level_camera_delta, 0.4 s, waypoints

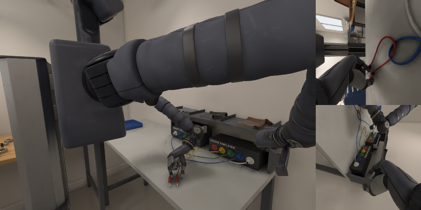R 420 263 514, 68 62 41, -51 0 86, 12, tips 14 28 124, 15 66 125, 7 43 74, -10 40 66, -22 39 60. L 74 413 603, -4 77 -64, 100 0 -6, 9, tips 15 -30 124, 15 -65 126, 6 -43 74, -10 -40 66, -21 -39 59. Base. Camera 432, 0 15 99, 100 2 0

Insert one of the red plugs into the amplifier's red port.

R500500501500500500501t500500500i499501500m500501500r500500499l500500500 L500506498500500500501t500500500i500500500m500500500r500500500l500500500 B500500500
